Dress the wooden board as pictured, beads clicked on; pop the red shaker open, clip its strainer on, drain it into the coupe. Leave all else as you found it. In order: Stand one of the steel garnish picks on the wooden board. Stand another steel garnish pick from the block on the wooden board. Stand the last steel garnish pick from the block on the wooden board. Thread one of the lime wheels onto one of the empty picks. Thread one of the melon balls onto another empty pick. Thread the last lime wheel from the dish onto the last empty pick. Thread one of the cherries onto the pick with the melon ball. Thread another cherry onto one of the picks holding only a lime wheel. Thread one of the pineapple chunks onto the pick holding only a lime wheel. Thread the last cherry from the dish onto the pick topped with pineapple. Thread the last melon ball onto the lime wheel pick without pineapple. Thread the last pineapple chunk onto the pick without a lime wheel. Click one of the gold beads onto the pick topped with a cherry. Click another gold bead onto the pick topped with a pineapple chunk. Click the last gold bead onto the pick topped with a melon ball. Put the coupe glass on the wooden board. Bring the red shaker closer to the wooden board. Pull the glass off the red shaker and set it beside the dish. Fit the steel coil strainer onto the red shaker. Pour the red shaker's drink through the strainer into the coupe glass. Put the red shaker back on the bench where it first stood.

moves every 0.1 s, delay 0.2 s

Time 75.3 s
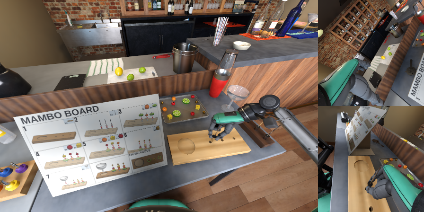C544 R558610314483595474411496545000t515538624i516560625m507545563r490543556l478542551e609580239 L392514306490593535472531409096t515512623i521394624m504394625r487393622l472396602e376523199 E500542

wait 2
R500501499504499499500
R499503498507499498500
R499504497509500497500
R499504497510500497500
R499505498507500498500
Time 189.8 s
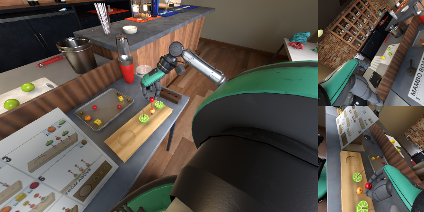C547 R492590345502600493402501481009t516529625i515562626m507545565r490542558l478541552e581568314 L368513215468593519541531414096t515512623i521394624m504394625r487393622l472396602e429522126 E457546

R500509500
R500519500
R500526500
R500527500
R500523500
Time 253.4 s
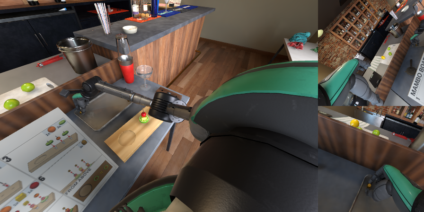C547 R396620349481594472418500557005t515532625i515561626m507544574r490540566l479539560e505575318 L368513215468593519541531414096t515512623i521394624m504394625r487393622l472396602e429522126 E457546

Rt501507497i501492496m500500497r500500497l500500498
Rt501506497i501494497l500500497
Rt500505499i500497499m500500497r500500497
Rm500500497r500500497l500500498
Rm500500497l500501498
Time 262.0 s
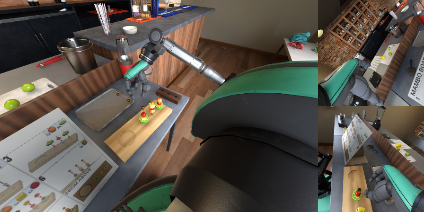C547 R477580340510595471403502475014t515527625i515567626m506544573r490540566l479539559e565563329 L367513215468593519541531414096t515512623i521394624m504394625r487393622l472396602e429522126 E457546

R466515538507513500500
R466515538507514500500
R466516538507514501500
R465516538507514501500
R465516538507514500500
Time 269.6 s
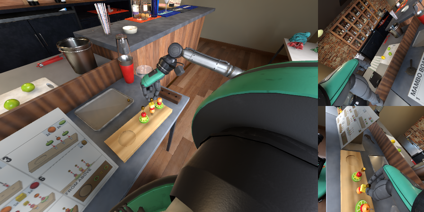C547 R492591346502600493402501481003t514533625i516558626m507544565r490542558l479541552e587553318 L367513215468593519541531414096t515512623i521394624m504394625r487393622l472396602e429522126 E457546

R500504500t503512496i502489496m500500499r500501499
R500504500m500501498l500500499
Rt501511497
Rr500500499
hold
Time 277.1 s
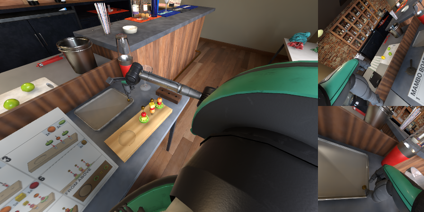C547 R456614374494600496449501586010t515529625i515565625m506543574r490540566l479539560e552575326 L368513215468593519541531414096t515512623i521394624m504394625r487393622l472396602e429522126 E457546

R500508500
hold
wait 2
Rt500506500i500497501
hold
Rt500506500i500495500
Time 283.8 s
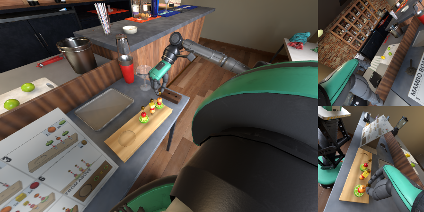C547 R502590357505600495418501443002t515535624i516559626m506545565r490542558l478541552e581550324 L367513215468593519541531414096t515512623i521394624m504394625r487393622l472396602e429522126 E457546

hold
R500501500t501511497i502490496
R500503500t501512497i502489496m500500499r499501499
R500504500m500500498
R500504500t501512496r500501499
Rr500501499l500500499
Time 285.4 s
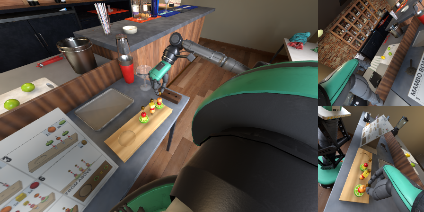C547 R501590357505600495418501443002t515535624i516559625m506545563r490543556l478541551e581550324 L367513215468593519541531414096t515512623i521394624m504394625r487393622l472396602e429522126 E457546

hold
R500501500
hold
hold
Rt501506498i500495498
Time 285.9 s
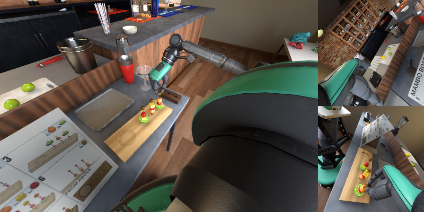C547 R501591357505600495418501443002t515535624i516559625m506545563r490543556l478541551e581550324 L367513215468593519541531414096t515512623i521394624m504394625r487393622l472396602e429522126 E457546

Rt500501500i500499500
Rt500499500i500501500
Rt500498500i500501500
Rt500498500i500502500
Rt500497500i500503500
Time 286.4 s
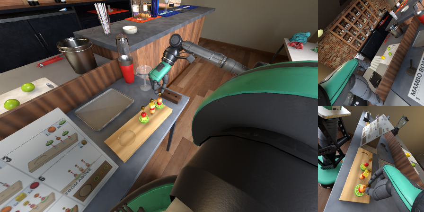C547 R501591357505600495418501443005t515533625i516560626m506545563r490543556l478541551e581550324 L367513215468593519541531414096t515512623i521394624m504394625r487393622l472396602e429522126 E457546

Rt500495500i499505500m500498503r500498503l500500502
Rm500498505r500499503l500499503
Rm500499507r500498507l501498506
hold
Rr500500504l500500503
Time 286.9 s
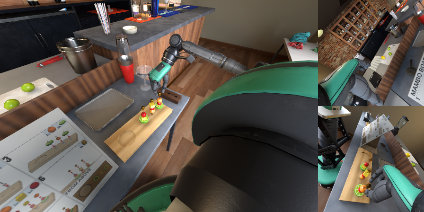C547 R501591357505600495418501443011t515528625i515566626m506543567r490542559l478541553e581550324 L367513215468593519541531414096t515512623i521394624m504394625r487393622l472396602e429522126 E457546

Rm500500502r500500502l500500502
R500498500m500500502r500500502
R500494500m500500502
R501492500m500500502l501500501
R501492500m500500502r500499501
R500495500
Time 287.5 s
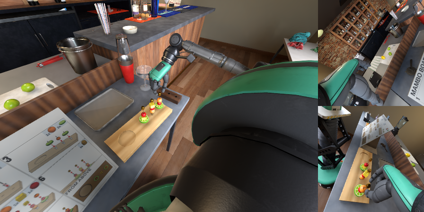C547 R501590357505600495418501443012t515527625i515566626m507543572r490541565l478539558e581549324 L367513215468593519541531414096t515512623i521394624m504394625r487393622l472396602e429522126 E457546

R500497500m500501501l500500501
hold
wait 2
Rt501506500i501494500
hold
Rt500506500i500494500
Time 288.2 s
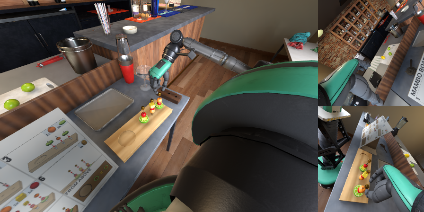C547 R502588357505600495418501443013t515527625i515566626m507544574r490540566l479539560e581549324 L367513215468593519541531414096t515512623i521394624m504394625r487393622l472396602e429522126 E457546

Rt500505500i501494500
Rt500505500
Rt500503499i501496499
Rt500507498i501492498m500500498r500501498l500500498
Rt500501500i500499500m499500500r500501500l501500500
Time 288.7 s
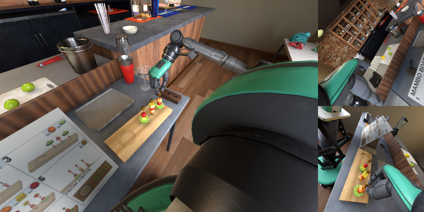C547 R502588357505600495418501443000t515537625i516557626m507544574r490540566l479539560e581549324 L367513215468593519541531414096t515512623i521394624m504394625r487393622l472396602e429522126 E457546

hold
Rr500500501l500500501
Rm500500501
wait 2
R500502500
R500503500
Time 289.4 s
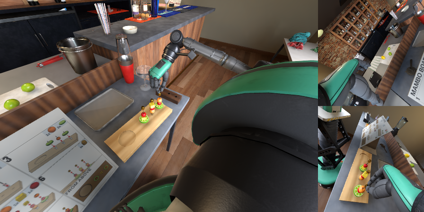C547 R502588357505600495418501443000t515538624i517555626m506544574r490541566l478539560e581549324 L367513215468593519541531414096t515512623i521394624m504394625r487393622l472396602e429522126 E457546

R500504500
R500504500
hold
Ri499501500
hold
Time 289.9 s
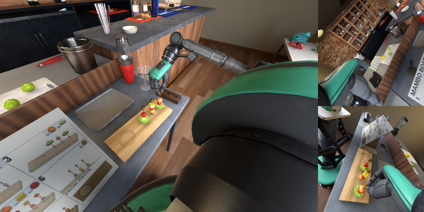C547 R502589357505600495418501443000t515538624i517555626m506544574r490541566l478539560e581549324 L367513215468593519541531414096t515512623i521394624m504394625r487393622l472396602e429522126 E457546

hold
Rt499500500
R500501500
R500502500
R500503500t500501500
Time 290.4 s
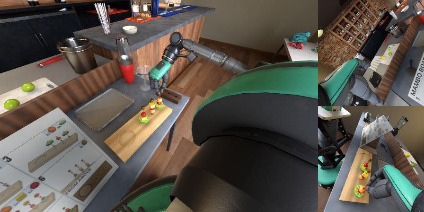C547 R502589357505600495418501443000t515538624i516555625m506544575r490541566l478539560e581549324 L367513215468593519541531414096t515512623i521394624m504394625r487393622l472396602e429522126 E457546

hold
hold
R500499501t500494499i499508500
R500498501t500487499i498515499
R500501500t500487499i498516499
R500504499t500493500i499507500
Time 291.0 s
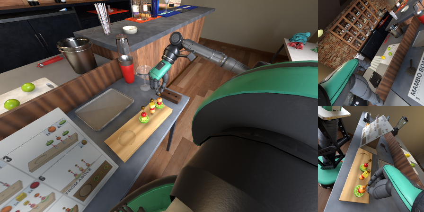C547 R501589357505600495418501443005t515533624i515562625m506544575r490541566l478539560e581550324 L367513215468593519541531414096t515512623i521394624m504394625r487393622l472396602e429522126 E457546

R500506499i500500501
R500506500t500501501i500497501
R500504500
Ri500498500
hold
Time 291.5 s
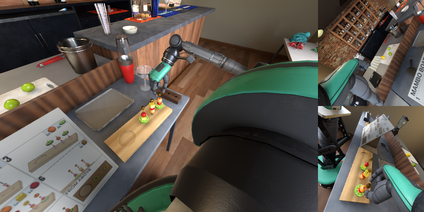C547 R501592357505600495418501443015t515526624i515568626m506544574r490541566l478539560e581550324 L367513215468593519541531414096t515512623i521394624m504394625r487393622l472396602e429522126 E457546

hold
Rt500505500i500494500
hold
Rt500505500i500494500
Rt500505500i501493500
Rt500505500i501494500
Rt500501499i500497499
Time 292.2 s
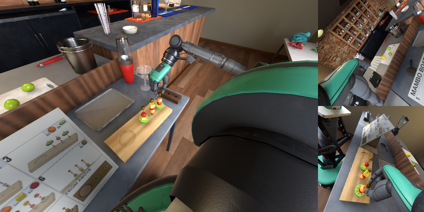C547 R501592356505600495418501443006t515532625i515562626m506544574r490541566l478539560e581550324 L367513215468593519541531414096t515512623i521394624m504394625r487393622l472396602e429522126 E457546

Rt501505498i501494498m500500499r500500499l501500499
Rt501510497i501491497m500500497r500500497l501500497
hold
Rm500500497r500500497l501500497
Ri502491497m500500497r500500497l501500498
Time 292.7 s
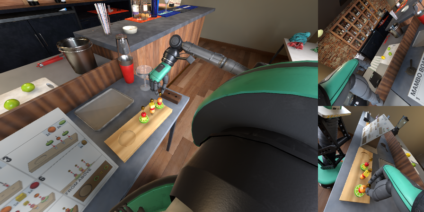C547 R501592356505600495418501443003t515533624i516558626m506544573r490541565l479539559e581550324 L367513215468593519541531414096t515512623i521394624m504394625r487393622l472396602e429522126 E457546

Rm500500497l500500498
Rm500500497r500500497l500500498
R500499501
R500496501m500500497r500501497l500501498
R500495500
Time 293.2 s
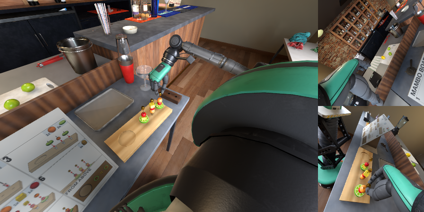C547 R501592357505600495418501443003t515533625i517558626m506544568r490540560l479539554e581550324 L367513215468593519541531414096t515512623i521394624m504394625r487393622l472396602e429522126 E457546

Rm500500497r500501498l500501498
hold
Rm500500497r499501498
Rm500501498l500501499
R500501500
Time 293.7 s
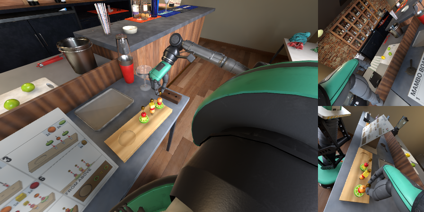C547 R501591357505600495418501443003t515533625i517558626m506544565r490541557l479541552e581550324 L367513215468593519541531414096t515512623i521394624m504394625r487393622l472396602e429522126 E457546

R500504500
R500505500
hold
hold
hold
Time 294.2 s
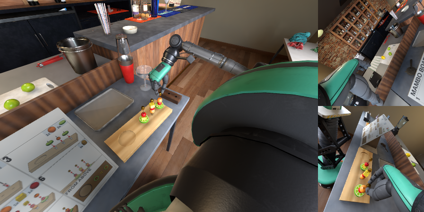C547 R501592357505600495418501443003t515533625i517558626m506545563r490542556l478542551e581550324 L367513215468593519541531414096t515512623i521394624m504394625r487393622l472396602e429522126 E457546

Rt501505499i500496499
Rt500501500i500499500
Rt500499500i500501500
Rt500498500i500501500
Rt500498500i500502500
Rt500497500i500503500
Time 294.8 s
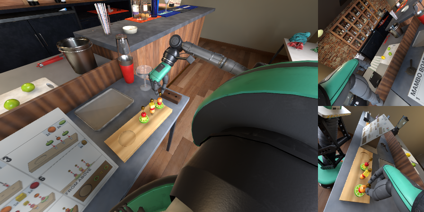C547 R501592357505600495418501443005t515532625i516559626m506545563r490542556l478542551e581550324 L367513215468593519541531414096t515512623i521394624m504394625r487393622l472396602e429522126 E457546

Rt500496500i499506500m500498503r500500503l501498502
Rt500497500m500499503r500499504l501497503
Rt500499500m500499507r501497505l500499504
Ri499501499r500499506l500499503
hold
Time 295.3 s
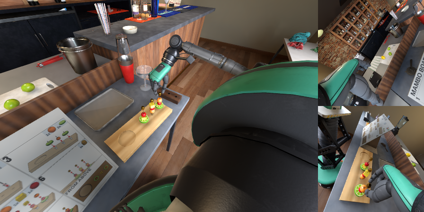C547 R501592357505600495418501443012t515528625i516565626m506544565r490541559l479540553e581550324 L367513215468593519541531414096t515512623i521394624m504394625r487393622l472396602e429522126 E457546

Rm500500502r500501503l500500502
Rm500500502r500500502l501500502
Rm500500502
R500497500m500500502r500500501l501500502
R500494500m500500502
R500492500
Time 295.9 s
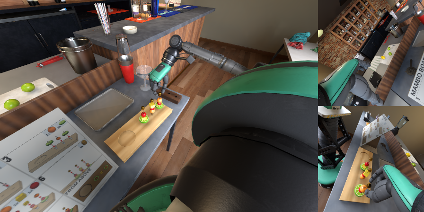C547 R501592357505600495418501443012t515528625i515566625m506543572r490540565l479539558e581550324 L367513215468593519541531414096t515512623i521394624m504394625r487393622l472396602e429522126 E457546

R500491500l500500501e501494501
R500493500
hold
hold
hold
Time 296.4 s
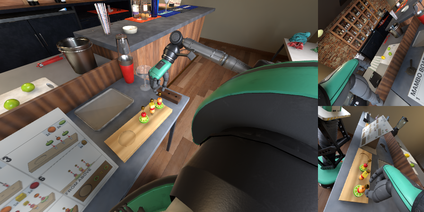C547 R501588357505600495418501443012t515528625i515566625m506543573r490540566l479539559e581548324 L368513215468593519541531414096t515512623i521394624m504394625r487393622l472396602e429522126 E457546

Rt500507499i500496500
hold
Ri500496500
Rt500504500i500496500
Ri500496500
Rt500503500i500496500
Rt500503500i500495500
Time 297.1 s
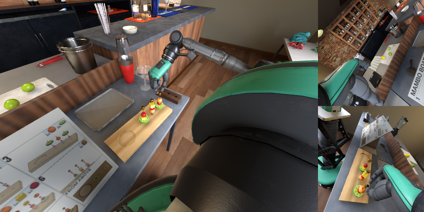C547 R501588357505600495418501443003t515535624i515562625m506543574r490540566l479539559e581548324 L368513215468593519541531414096t515512623i521394624m504394625r487393622l472396602e429522126 E457546

Rt501503499i501497499
Rt500501500i500498500m500500501
Rt500502499i500497499
Rt500505498i501494498m500500498r500500498l500500498
Rt500499500i500499500m500501500r500499500l501500500
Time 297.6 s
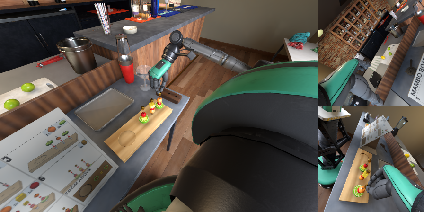C547 R501588357505600495418501443000t515539624i516556625m506543574r490540566l479539559e581548324 L368513215468593519541531414096t515512623i521394624m504394625r487393622l472396602e429522126 E457546

Rt500502499i500498499m500500499r500500499l500500499
Rt501506498i501494498m500500497r500500497l500501498
Rt501509498i501492497r500500497l501500497
R500500500m500500497r500500497l501501497
R500502500t501507498m500500497r500500497l501501498
R500504500t500498501i500502501m500500504r500500504l500500504
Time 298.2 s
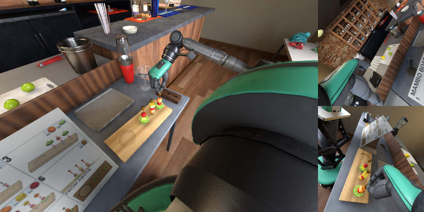C547 R501588357505600495418501443000t515542623i517552624m506543570r490540563l479539556e581548324 L368513215468593519541531414096t515512623i521394624m504394625r487393622l472396602e429522126 E457546

R500504500t500496501i500503501m500501503r500499503l500500502
R500503500m500501503r500500502
Ri499503501m500500502r500501501l500500502
Rl500500502
Ri499504502
Rr500500501l500499501
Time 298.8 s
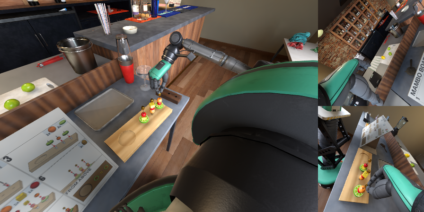C547 R501589357505600495418501443000t515538624i517553624m507544574r490540565l479540559e581549324 L367513215468593519541531414096t515512623i521394624m504394625r487393622l472396602e429522126 E457546

R501502500t500494500i498512501l500499500
R501499500t500489500i498519500
R500499501i498520500
R500502501i499510500
R500505500i500499500
R500507499i501494500
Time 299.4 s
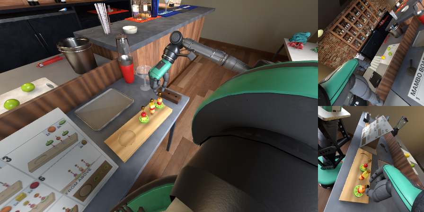C547 R501589357505600495418501443012t515529624i515570625m507544574r490540566l479539559e581549324 L368513215468593519541531414096t515512623i521394624m504394625r487393622l472396602e429522126 E457546

R500506499
R500503500i500497500
hold
hold
hold
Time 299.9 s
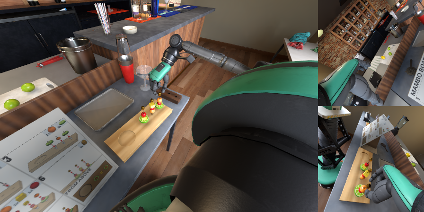C547 R501591357505600495418501443013t515527624i515567626m507544574r490540566l479539559e581549324 L368513215468593519541531414096t515512623i521394624m504394625r487393622l472396602e429522126 E457546

Rt500504500i500494500
hold
Rt500504500i501494500
Rt500504500i501494500
Ri501494500
Rt500504500i501494500
Rt500503499i500496498
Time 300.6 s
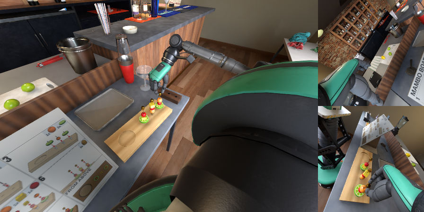C547 R501591357505600495418501443005t515532624i516560626m507544574r490540566l479539559e581549324 L368513215468593519541531414096t515512623i521394624m504394625r487393622l472396602e429522126 E457546

Rt501508498i501492497m500500497r500500497l500501498
Rt501509497i501492496l501500497
Rt501510497i502491497m500500497r500500497l501501497
Rm500500497r500500497l501501498
R500498500m500500497r500500497l501500498
